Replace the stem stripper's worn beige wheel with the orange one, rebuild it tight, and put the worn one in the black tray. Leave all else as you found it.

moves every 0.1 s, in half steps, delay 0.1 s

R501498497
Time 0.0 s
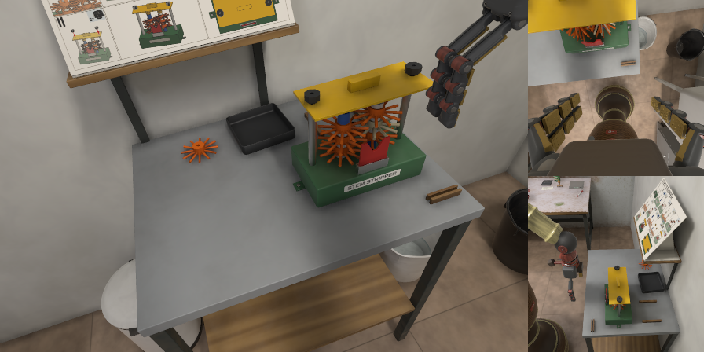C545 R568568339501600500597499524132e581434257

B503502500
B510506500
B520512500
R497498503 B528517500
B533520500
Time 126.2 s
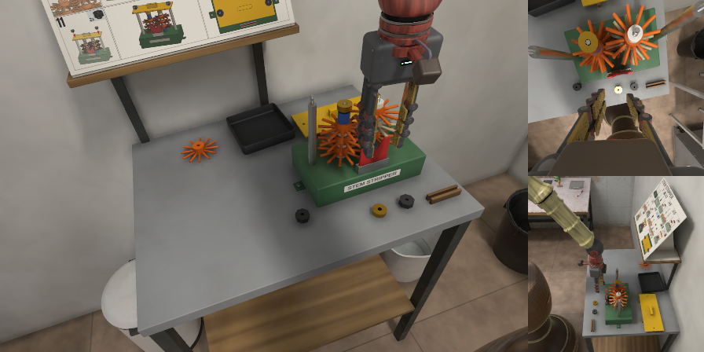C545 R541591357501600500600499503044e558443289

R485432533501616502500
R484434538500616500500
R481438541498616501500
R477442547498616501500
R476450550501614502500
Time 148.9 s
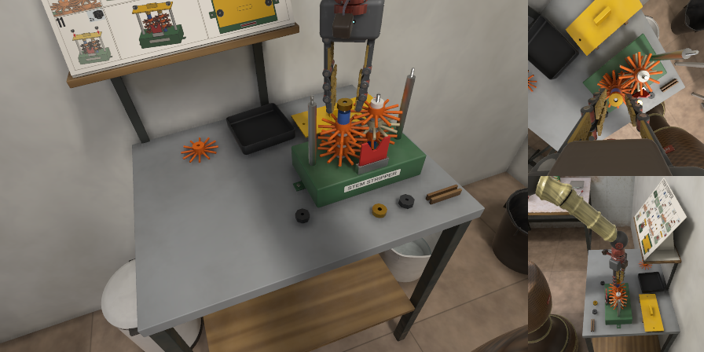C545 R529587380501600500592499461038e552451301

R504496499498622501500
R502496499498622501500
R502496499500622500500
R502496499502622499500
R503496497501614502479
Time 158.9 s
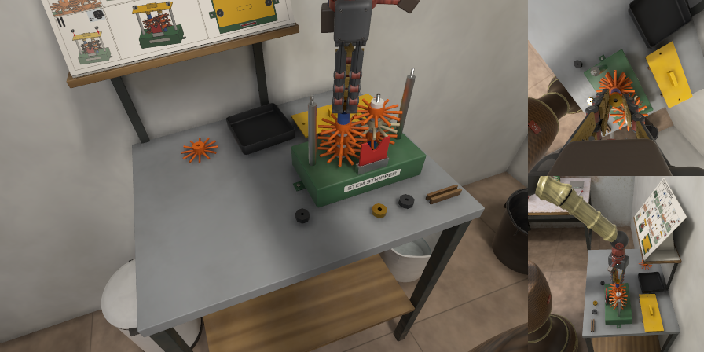C545 R529586381500600501505499600026e552451301

R503488497500380500500
R503490497500380500500
R502496499500386500500
R503486497500426500500
R503476497
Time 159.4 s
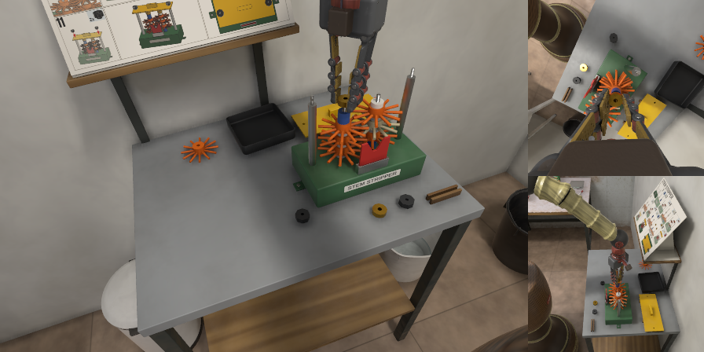C545 R528585381499600501415499553026e552450300

R503478497500496500500
R503490497
Re494492517
hold
hold
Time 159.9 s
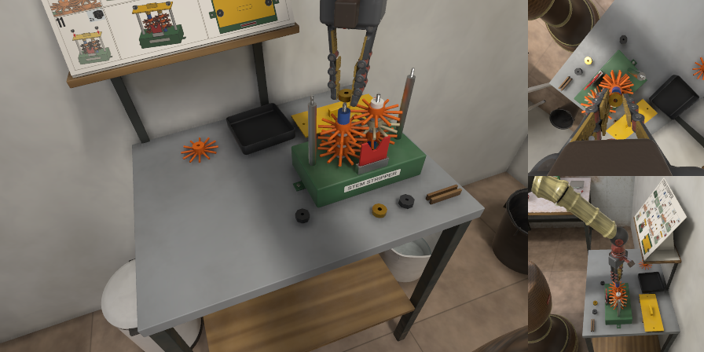C545 R528582381499600501409499542026e553449299

hold
hold
hold
R503488490500506500500
R503482480500512500500
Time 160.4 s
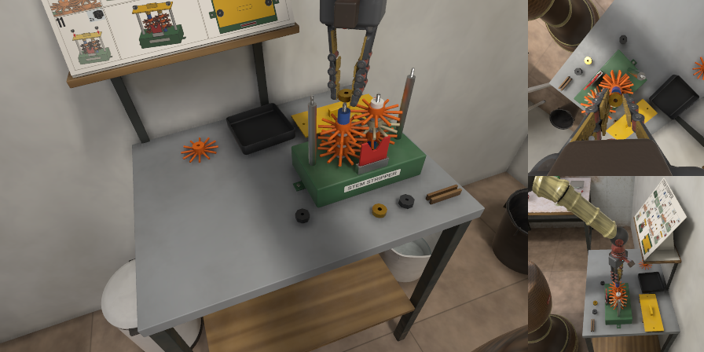C545 R528582381499600501409499542026e553448299

R503498458500520500500
R503526441500526500500
R506558430500534500500
R507572427500538500500
R507580427500540500500
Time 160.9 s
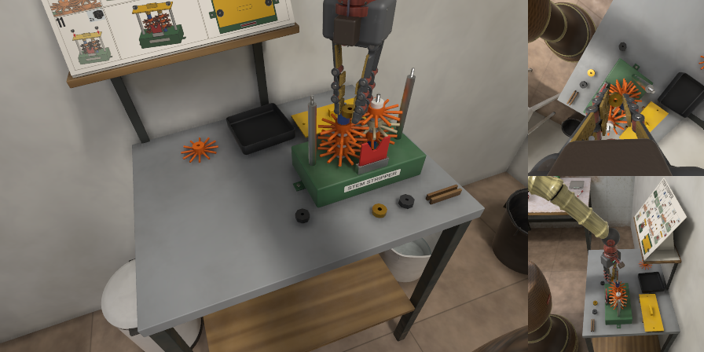C545 R529586370500600501419499559026e553446295

R504582430500542500500
R503586433501542502500
R502590437499540503500
R505592445501540502500
R507594455500540500500
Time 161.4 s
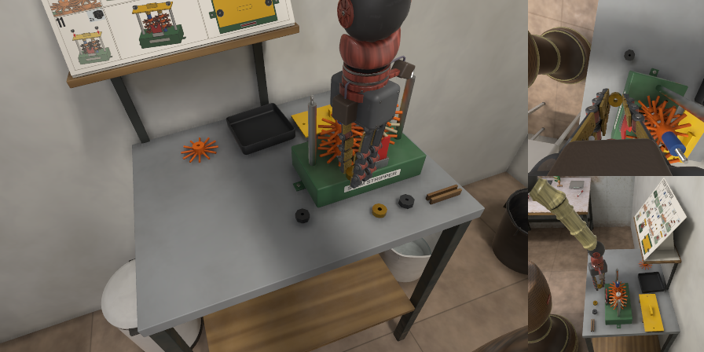C545 R529609353500600501446499584026e549452297

R506584470500532500500
R503570486500524500500
R500548496
R501528497
R501510497
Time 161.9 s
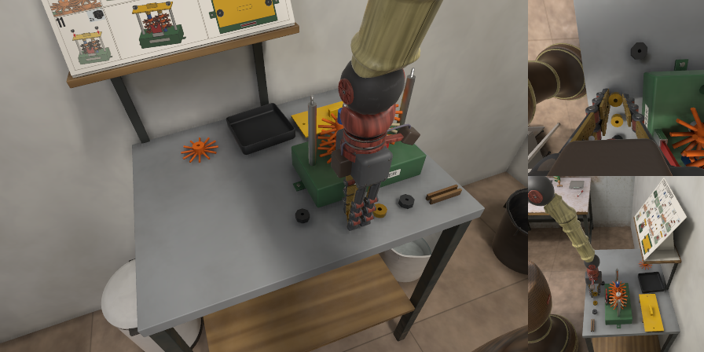C545 R530630346501600500469500595026e545464307

R502502499501500502500
R502498499
hold
R502498499500500500518
hold
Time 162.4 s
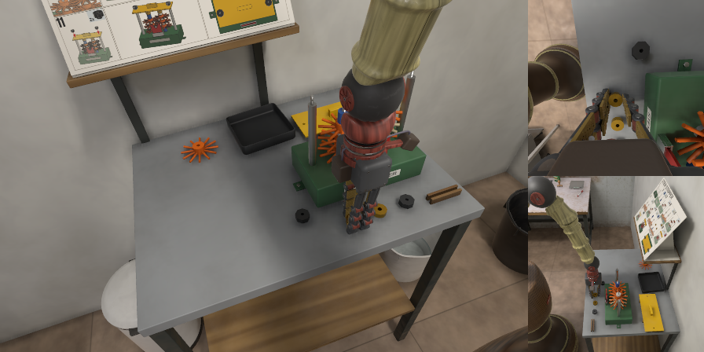C545 R530632346500600501469499595026e544465308

hold
hold
hold
hold
hold
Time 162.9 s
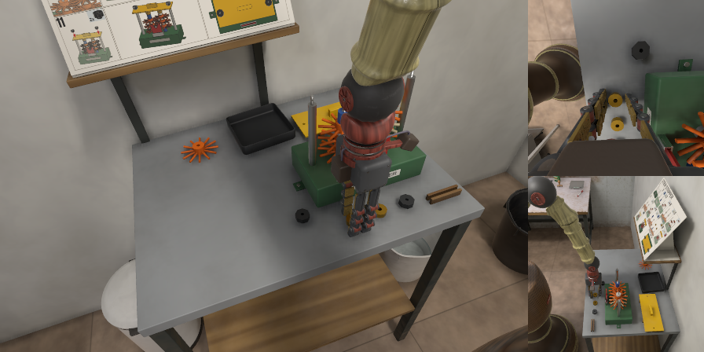C545 R530632346500600501469499595043e544465308

hold
hold
hold
R501470497500502500500
R501438497500504500500
R502404506502512499500
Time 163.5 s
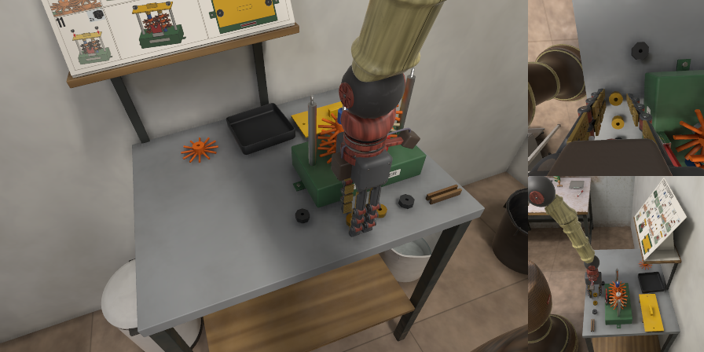C545 R530629346500600501470499595044e545464307

R508390510500520500503
R511382524500524500503
R517388534498524501503
R522394552498524501503
R525402566498524501496
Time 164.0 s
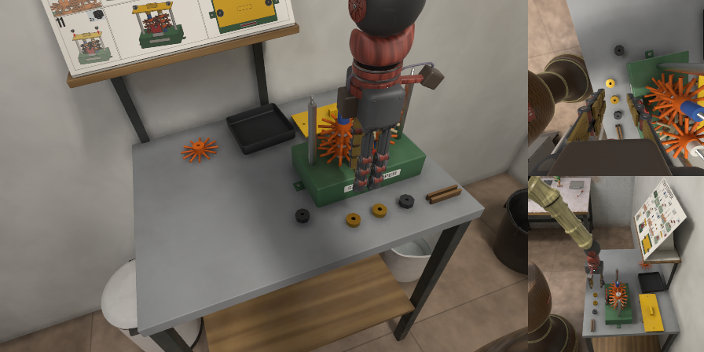C545 R532601352500600501487498599046e552448292

R532412580499524498500
R539424586499524498500
R542436595500524500500
R541450598500524500504
R536472589500520500500
